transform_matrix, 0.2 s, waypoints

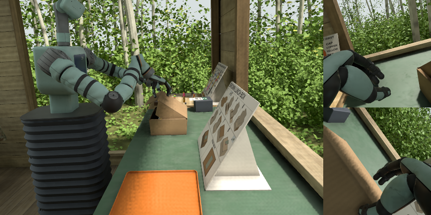R 493 -46 183, 5 0 -100, 99 14 5, 50, tips 12 7 104, 18 70 105, 3 71 105. L 516 230 143, 40 -52 -76, -91 -17 -37, 16, tips 13 -25 105, 17 -54 105, 3 -54 106. Base. Camera 505 -1352 434, -1 97 -24, 100 0 -6
right matrix: -0.137 0.989 0.053 0.493 0.991 0.137 0.005 -0.046 -0.003 0.053 -0.999 0.183; gripper: 0.050; thumb: 0.012 0.007 0.104; index: 0.018 0.070 0.105; middle: 0.003 0.071 0.105
left matrix: -0.057 -0.914 0.402 0.516 -0.838 -0.174 -0.517 0.230 0.542 -0.366 -0.756 0.143; gripper: 0.016; thumb: 0.013 -0.025 0.105; index: 0.017 -0.054 0.105; middle: 0.003 -0.054 0.106
base: 0.000 0.000 0.000

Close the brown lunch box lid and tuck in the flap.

right matrix: -0.137 0.989 0.054 0.493 0.991 0.137 0.006 -0.046 -0.002 0.054 -0.999 0.183; gripper: 0.051; thumb: 0.013 0.007 0.105
left matrix: -0.151 -0.908 0.392 0.517 -0.834 -0.095 -0.543 0.224 0.530 -0.409 -0.743 0.140; gripper: 0.017; thumb: 0.013 -0.024 0.105; middle: 0.004 -0.053 0.105
